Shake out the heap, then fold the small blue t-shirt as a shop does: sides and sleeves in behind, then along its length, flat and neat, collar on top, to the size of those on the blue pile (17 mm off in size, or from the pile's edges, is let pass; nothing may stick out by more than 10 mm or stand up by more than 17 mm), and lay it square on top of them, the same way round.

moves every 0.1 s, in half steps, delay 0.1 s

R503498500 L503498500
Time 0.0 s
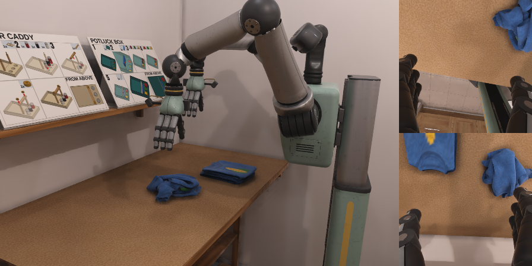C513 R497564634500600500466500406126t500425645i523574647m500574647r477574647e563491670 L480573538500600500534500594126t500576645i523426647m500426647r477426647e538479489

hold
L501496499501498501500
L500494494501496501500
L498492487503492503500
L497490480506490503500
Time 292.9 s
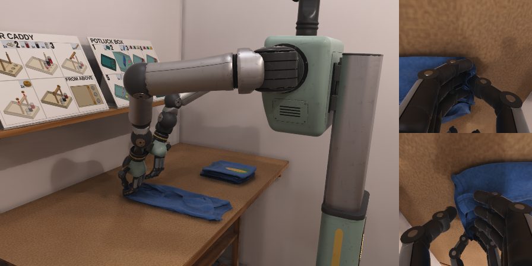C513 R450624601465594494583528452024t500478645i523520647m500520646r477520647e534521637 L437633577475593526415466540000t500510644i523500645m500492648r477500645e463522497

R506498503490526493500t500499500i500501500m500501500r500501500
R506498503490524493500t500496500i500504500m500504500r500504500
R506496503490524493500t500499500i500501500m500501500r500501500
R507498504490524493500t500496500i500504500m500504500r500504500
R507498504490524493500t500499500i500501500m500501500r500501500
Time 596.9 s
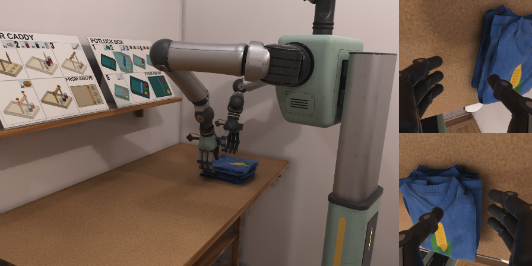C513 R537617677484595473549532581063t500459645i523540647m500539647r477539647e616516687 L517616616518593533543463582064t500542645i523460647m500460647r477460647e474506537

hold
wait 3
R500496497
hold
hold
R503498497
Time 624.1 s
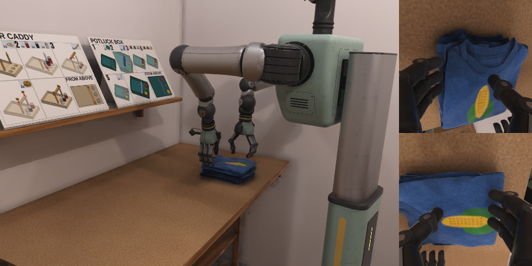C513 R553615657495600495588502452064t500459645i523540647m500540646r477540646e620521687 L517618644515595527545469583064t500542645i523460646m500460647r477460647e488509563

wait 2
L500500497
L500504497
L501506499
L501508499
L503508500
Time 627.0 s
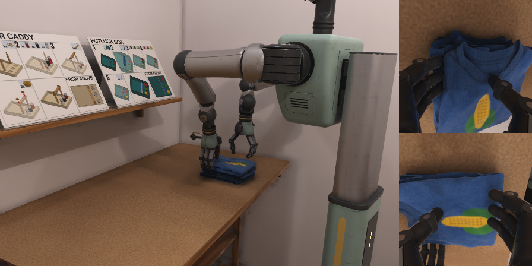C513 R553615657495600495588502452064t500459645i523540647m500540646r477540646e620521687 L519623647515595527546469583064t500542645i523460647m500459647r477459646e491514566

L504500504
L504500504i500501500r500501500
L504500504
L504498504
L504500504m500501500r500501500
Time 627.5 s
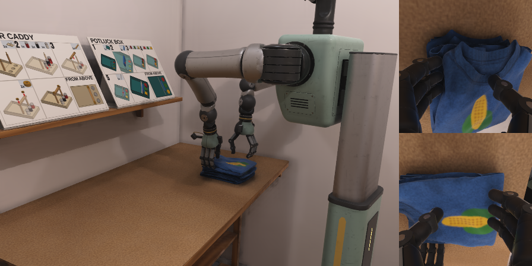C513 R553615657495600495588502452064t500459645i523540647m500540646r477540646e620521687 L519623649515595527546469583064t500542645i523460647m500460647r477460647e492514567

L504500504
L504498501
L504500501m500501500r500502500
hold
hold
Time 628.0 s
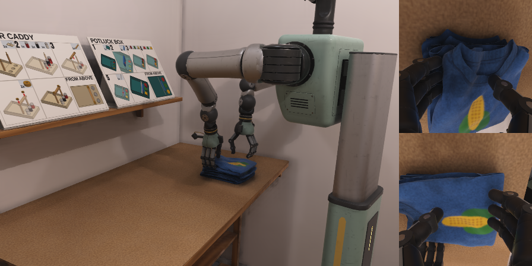C513 R553615657495600495588502452064t500459645i523540647m500540646r477540646e620521687 L520623650515595527546469583064t500542645i523460647m500460647r477460647e493514569

Li500501499m500501500
hold
L500498497
Lr500500501
L501500499
L501500501
L503500503i500499500r500500499
L504500504
hold
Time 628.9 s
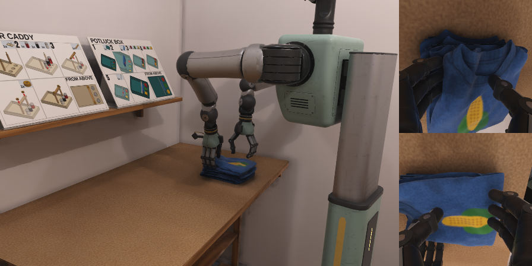C513 R553615657495600495588502452064t500459645i523540647m500540646r477540646e620521687 L520623651515595527546469583063t500542645i523461646m500461646r477460647e493514569

Li500500501
Lm500500501
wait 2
L500496497m500499500
L500492497
L498486496
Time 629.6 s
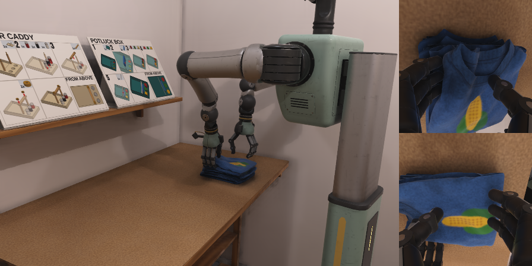C513 R553615657495600495588502452064t500459645i523540647m500540646r477540646e620521687 L521623651515595527546469583063t500542645i523460647m500460647r477460646e493514569

L495480490
L494478486
L492480485
L492484482
L494484480
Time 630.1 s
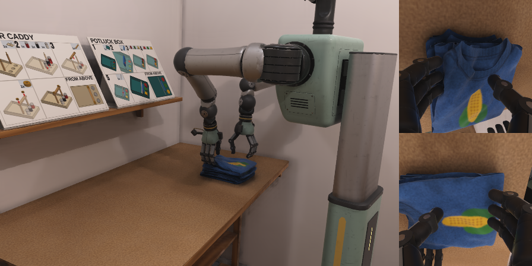C513 R553615657495600495588502452064t500459645i523540647m500540646r477540646e620521687 L519619649515595527546469583064t500542645i523460647m500460647r477460646e491511567

L492486479
L491488480
L492490485
L493494488
L497496492
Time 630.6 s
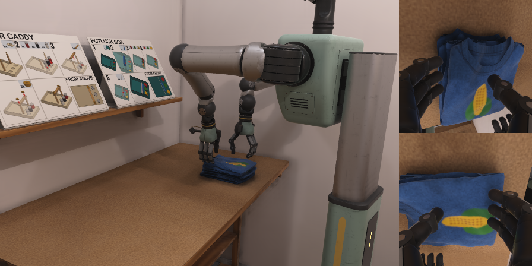C513 R553615657495600495588502452064t500459645i523540647m500540646r477540646e620521687 L517616645515595527546469583064t500542645i523460647m500460647r477460646e487508563

hold
L500498497
hold
hold
R499496499 L499498499500494500500
R496496502t500499500r500501500 L497494503499488499500t500501500i500499499r500499500
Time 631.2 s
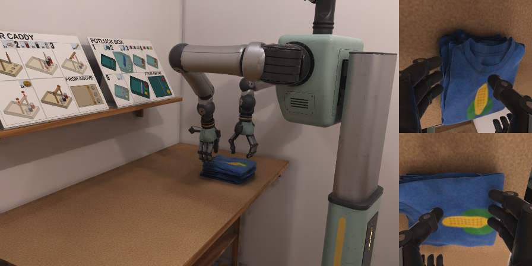C513 R553615657495600495588502452064t500459645i523540647m500540646r477540646e620521687 L517616644515595527545469584064t500542645i523460647m500460647r477460646e487508562

R492494503501500501500i500501500 L496492504497480497500i500499499
R489494506 L497490506496472496500i500499500
R488494507500500503500t500499500m500501500 L496490507496468496500m500499499
R488496507500500503500 L495490506494468497500
R486496506t500499500i500501500r500501500 L496492504494468497500t500501500i500499500r500499500
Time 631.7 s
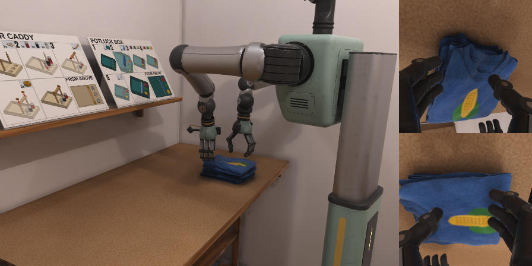C513 R550614659494600495588503452065t500458645i523541647m500541646r477541646e619520687 L515614646511596527524471593065t500542645i523459647m500459647r477460646e488509563

R483496506501500501500 L496492504494470495500i500499500
R485496508503500503500t500499500i500501500m500501500 L496494504494470495500m500499500r500498500
R483498509 L496494507494468497500r500499500
R483498509500500503500t500498500i500501500m500502500r500501500 L497494506494468497500t500502500i500499500r500499500
R483498506500500503500t500499500m500501500 L499494504496470496500t500501500i500499500
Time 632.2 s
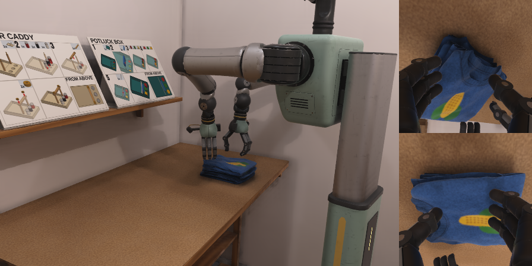C513 R546614662492600496588505452066t500457645i523541647m500541646r477541646e617520687 L514613648507597524497476597066t500543645i523458647m500459646r477458646e490511565

R483498506t500498500i500502500m500501500r500502500 L499496504496468496500t500502500m500499500r500499500
R480498506501500501500t500499500i500501500r500501500 L497498503494468497500t500501500
R479498508t500498500i500502500m500502500r500502500 L497498503494468497500t500502500i500498500m500498500r500498500
R480498509502500504500t500499500i500501500m500501500r500501500 L499498504496468499500t500501500i500499500m500499500r500499500
R480500509t500498500i500502500m500502500r500502500 L500500503497468500500t500502500i500498500m500498500r500498500
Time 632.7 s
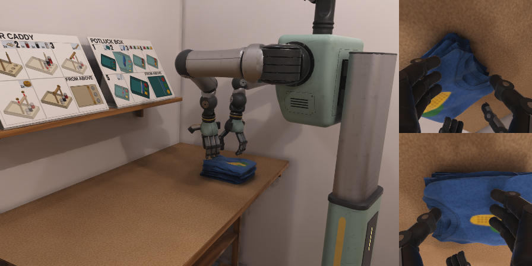C513 R540614665490599496588507452070t500456645i523543647m500543646r477543646e614520686 L513612650504598521464482592069t500544645i523457647m500457646r477457646e492513568

R482502510t500499500i500501500m500501500r500501500 L500502503499468499500t500501500i500499500m500499500r500499500
R478502509500500503500t500498500i500502500m500502500r500502500 L500502503499468499500t500502500i500498500m500498500r500498500
R476500511t500499500i500501500m500501500r500501500 L499502504497470500500t500501500i500499500m500499500r500499500
R476502511t500497500i500502500m500502500r500502500 L499504504497470500500t500503500i500498500m500498500r500498500
R475504512503502503500t500499500i500501500m500501500r500501500 L502504504497468500500t500501500i500499500m500499500r500500501
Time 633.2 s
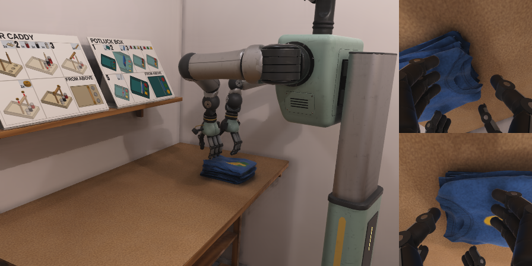C513 R534615668488599496587509452073t500454645i523544647m500544646r477544646e611521685 L513613652498598519438484577072t500546645i523455647m500456646r477456646e495516571

R476506513502502504500t500497500i500502500m500502500r500502500 L501504501497468500500t500503500i500498500m500497500r500497500
R476506513t500499500i500501500m500501500r500501500 L500506503499468499500t500501500i500499500m500499500r500499500
R476506513t500498500i500502500m500502500r500502500 L501506501499468499500t500502500i500498500m500498500r500498500
R476504511503500503500t500499500i500501500m500501500r500501500 L500504500497470500500t500501500i500499500m500500501r500499500
R479502508t500498500i500502500m500502500r500502500 L499504499497476500500t500502500i500498500m500498500r500498500
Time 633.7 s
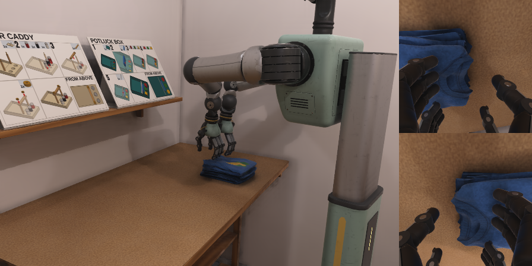C513 R527617673486599497587511452077t500452645i523546647m500546646r477546646e606522684 L513615653494599515418487555076t500548645i523454647m500454646r477454647e499519574

R486502506 L501502499500484500500
R492500503 L500500497500492500500m500499500
hold
hold
L501500496500500500500
R501500499 L500502497
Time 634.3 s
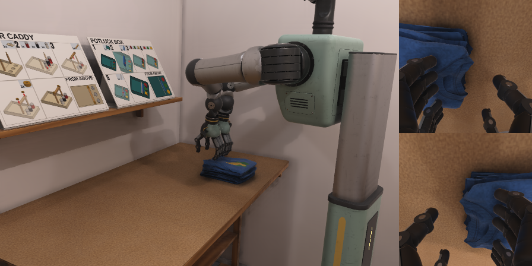C513 R524618674485599498587512452079t500451645i523548647m500548646r477548646e604522683 L513616653493599513413487547079t500549645i523452647m500452647r477452646e501520576

R500504497 L500506497
R500508497 L500508497
R500508497 L498508496
R499508499499500501500 L498508496
R497508497 L497510497
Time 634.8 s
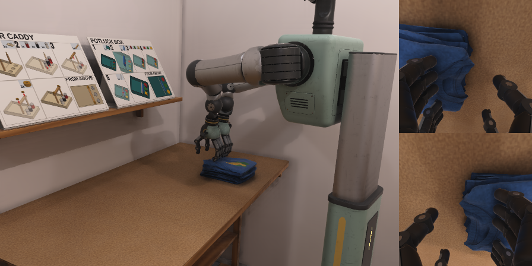C513 R524620674485599498587512452079t500451645i523548647m500548646r477548646e603523682 L512618653493599513413487547079t500549645i523452647m500452647r477452646e501521576

R499508499 L499510499
R499508499 L500510497
R499508499 L498510496
R500506497 L498508496
R499506499 L498508496
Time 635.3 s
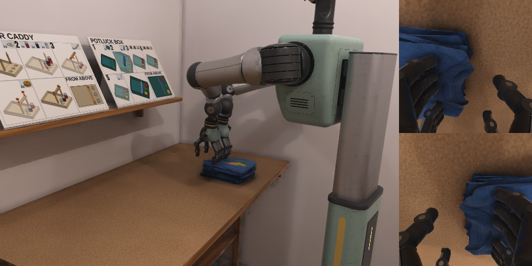C513 R523622675485599497587512452079t500451645i523548647m500548646r477548646e603525682 L512621653493599513413487547079t500549645i523452647m500452647r477452646e502523576

R499506499 L499508499
R499506499 L499506499
hold
Rr500500501 L500500497
hold
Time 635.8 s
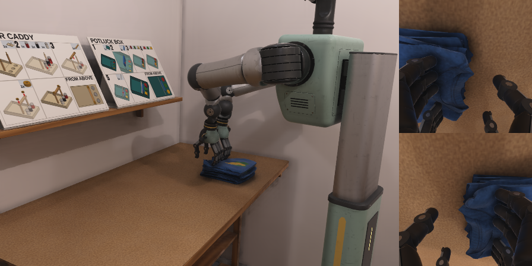C513 R523624675485599497587512452080t500451645i523548646m500548646r477548646e602526682 L512623653493599513413488547079t500549645i523452647m500452647r477452646e503524576

hold
R499502499m500499501 L496500493
R496500499i500499500 L491502492
R494500500r500499500 L488502489
L488502489
R497500500m500498500 L493500493
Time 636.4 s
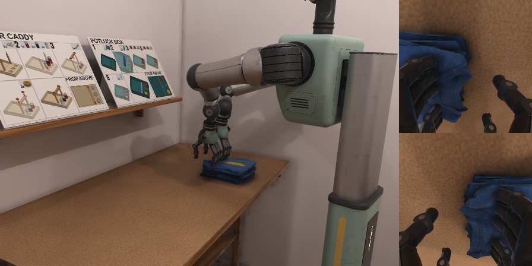C513 R522624675485599497587511451081t500451645i523549646m500549647r477549647e601526681 L510623652493599513412488547080t500549645i523452646m500452647r477452646e501525575

Le501494501
Rm500497500
Ri500498500
Rr500498499
hold
Ri500498501
Rr500499500
Ri500497501
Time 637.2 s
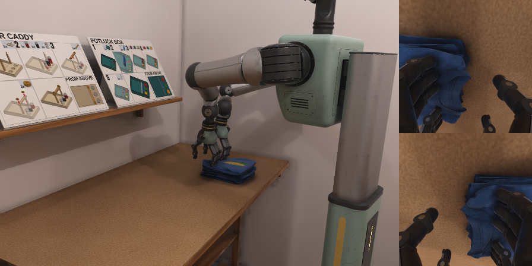C513 R522624675485599497587511452080t500451645i523549646m500548647r477547646e601526681 L509623652493599513412488547080t500549645i523452646m500452647r477452646e501524575

R499496499 L499494499
R499490501i500497500 L499488499i500501501
R497484503m500498500r500500501 L499484499
R497480500 L499480499i500501500
R497482497i500501500m500501500r500501500 L499480499
R497486500 L496484499
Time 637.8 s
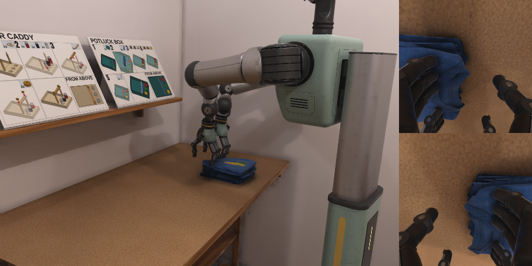C513 R522622676485599497587512452079t500451645i523546647m500547647r477547647e602524682 L509621652493599513412487547080t500549645i523452647m500452647r477452646e500522575

R493490502501500499500 L493490502i500499500
R489492503 L490492505499500501500
R487492505503500500500 L488492507
R489492506503500500500 L486492509
R489494503 L488494507499500501500
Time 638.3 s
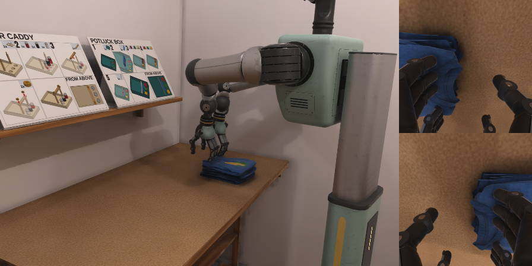C513 R519619677485599498587512452080t500450645i523547647m500548647r477548646e599523681 L506618653492599513413487547080t500549645i523452647m500452647r477452646e501520576

R490498499 L492496503
hold
hold
L500498497
hold
hold
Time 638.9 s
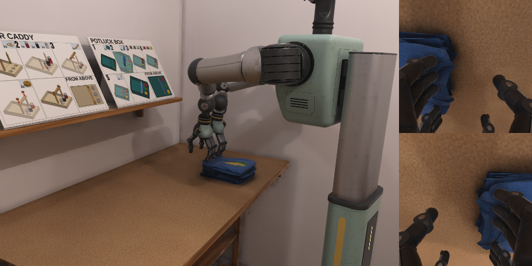C513 R517618678485599499587512452080t500450645i523547647m500548647r477548646e597523680 L504617655492599512413487547080t500549645i523452647m500452647r477452646e503520578

R501502499 L500502497
R500504497 L500506497
R500506497 L500508497
R500508497 L501510496
R501510499 L501510496
R500508497 L500508497
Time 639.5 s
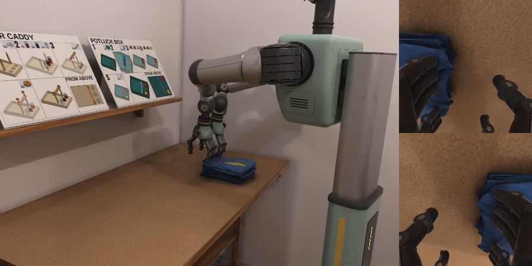C513 R517620678485599499587512452080t500450645i523547647m500548647r477548646e597524680 L504619655492599512413487547080t500549645i523452647m500452647r477452646e504521578

R500508497 L500508497
R500508497 L500510497
R500508497 L500510497
R500508497 L500508497
R500508497i500501499 L498508496
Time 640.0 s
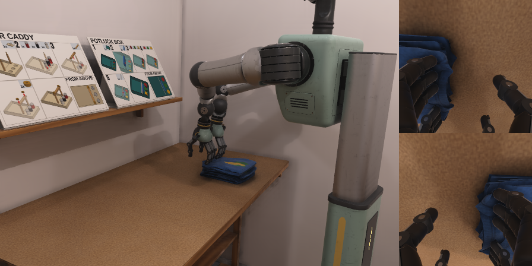C513 R517623678485599499587512452080t500450645i523547647m500548647r477548646e596525679 L504622655492599512413487547080t500549645i523452647m500452647r477452646e505523578

R500506497 L498506496
Re490500496 L500504497
R500498497 L500498497
Ri500502501
R501500499
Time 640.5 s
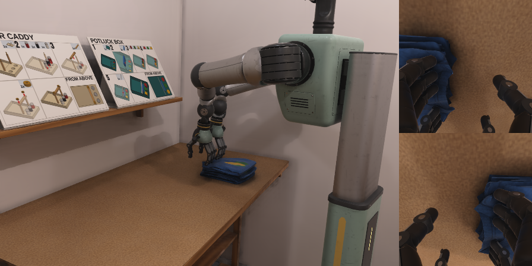C513 R517624678486599499587512452080t500450645i523547646m500548647r477548646e595525679 L504623655492599512413487547079t500549645i523452647m500452647r477452646e505524579

hold
Rr500500501
Li500500499
L501500496
hold
Rr500499500 L500502497
R501502499
Ri500501500
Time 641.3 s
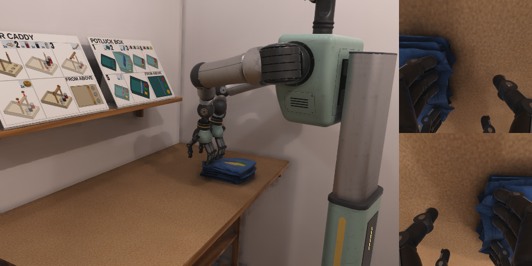C513 R517624678486599499587512452080t500451645i523548647m500548647r477548647e596525679 L504623655492599512413487547079t500549645i523452646m500452647r477452646e505524579

Rm500499500 Li500501501
L500502497
Rr500499499
hold
R500504497 Lm500499500
hold
R503502497
Rr500501500 L500502497
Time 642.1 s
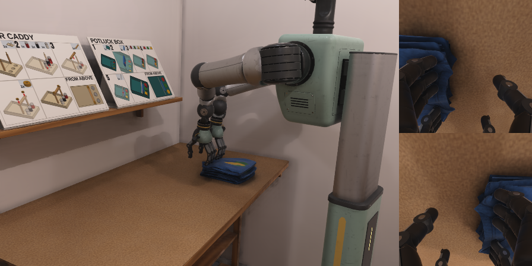C513 R517624678486599499587512452080t500451645i523548647m500548647r477547646e595525679 L504624655492599512413488547080t500549645i523452647m500452646r477452646e505524579

R501502499i500502500
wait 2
R501484499 L501484496
R504466498503500500500t500501500i500499500m500499500r500499501 L504468496501500499500t500499500i500501500m500501500r500501500
R511462494501500499500t500503500i500498500m500498500r500497501 L510464490t500497500i500502500m500502500r500502500
R519468485500500497500t500501500i500499500r500498500 L521468484501500496500t500499500i500501500
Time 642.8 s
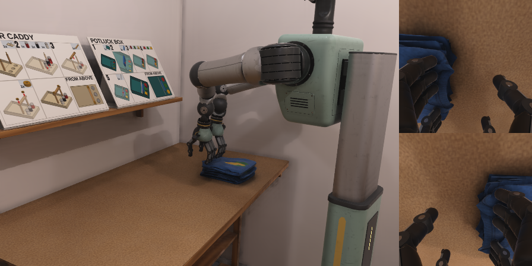C513 R517621679486599499587512452079t500451645i523549647m500548647r477548646e596523680 L504621655493599512413488547080t500549645i523453647m500452646r477452646e504522578

R539474473498500496500m500499500r500500499 L540476472500500494500t500498500i500501500
R555482464498500496500t500503500i500498500m500498500r500499500 L557482463500500494500t500494500i500504500m500504500r500504500
R562488460498500496500t500501500i500499500r500498500 L568488460500500494500t500498500i500503500r500503500
R564492458497500494500t500503500i500495500m500496500r500495500 L569492461500502494500t500497500i500504500m500504500r500504500
R560498460497500494500t500504500i500495500r500496500 L564500464498502496500t500499500i500502500
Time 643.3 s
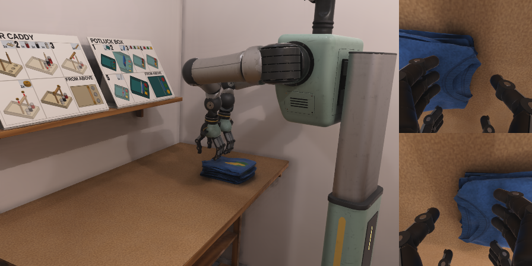C513 R527615673489599499587509452075t500453645i523547647m500546647r477546646e605521683 L514615649496599512412491547073t500546645i523455647m500455646r477455646e498520573

R555502464498500496500i500495500m500496500r500496500 L558504467498500496500t500494500i500504500m500504500r500504500
R553506467498500496500t500503500r500498500 L551508471498500496500t500498500i500502500m500502500r500502500
R550508467t500502500r500498500 L544510476498500496500t500497500i500502500m500502500r500502500
R539508473497500497500t500501500i500499500 L535508480498500496500t500492500i500505500m500505500r500505500
R526506481t500502500i500499500m500499500 L526506484t500499500i500501500m500501500r500501500
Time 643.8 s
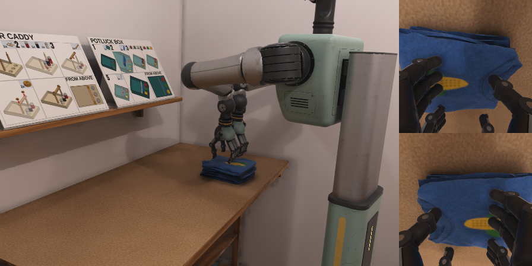C513 R543616663492600497587505452067t500456645i523541647m500541647r477541646e615522686 L531617641500599511412495547065t500542645i523459647m500459646r477459646e497523572

R512502490t500506500i500496500m500496500r500497500 L512502490t500501500
Rt500501500i500499500m500499500r500499500
hold
Rr500501500
Rt500499500
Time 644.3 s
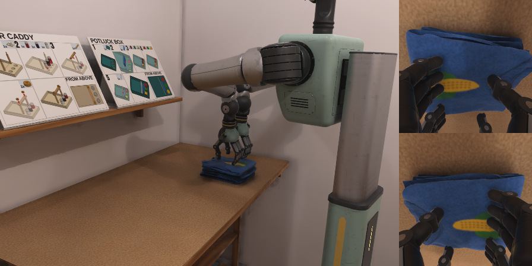C513 R547617661493600496587504451062t500459645i523539647m500539647r477539646e617523686 L534618639501599511412496547062t500541645i523461647m500461646r477461646e497525572

R501502499 L500502497
R503508497 L500506497
R503510497 L500508497
R501510499 L500508497
R500508500 L501510496
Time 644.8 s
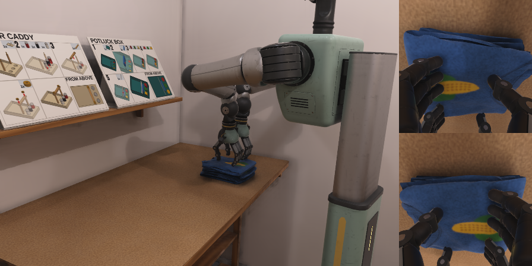C513 R547619661493600496587504452063t500459645i523540647m500539647r477540646e617524686 L534619639501599511412496548063t500541645i523460647m500461646r477461646e497525572

R500508497 L501510496
R501510496 L503510497
R501510499 L500510497
R500510500 L500510497
R500510500 L500508497
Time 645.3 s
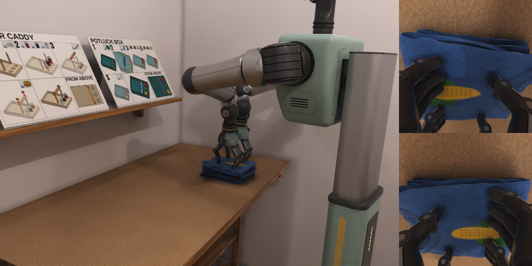C513 R547622661493600496587504452063t500459645i523540647m500539647r477540646e617525686 L534622639501599511412496547063t500541645i523460647m500461646r477461646e498527572

R501510499 L501508496
R503510497 L501510496
R503510497 L500510497
R503508497 L500508497i500499500
R500498497m500501500 L500498497
